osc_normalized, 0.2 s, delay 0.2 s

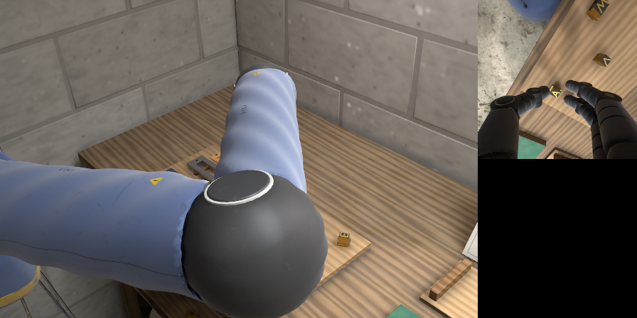R 597 -327 84, 6 4 -100, 70 71 7, 27, tips 0 -25 177, 15 24 178, -15 24 178. Camera 226 -997 829, 33 75 -57, 90 -44 -6

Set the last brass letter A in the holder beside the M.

[0.000, -0.005, -0.012, 0.000, 0.000, 0.000, 0.65, 0.000, 0.000, 0.000, 0.000, 0.000, 0.000, 0.000, 0.000, 0.000]
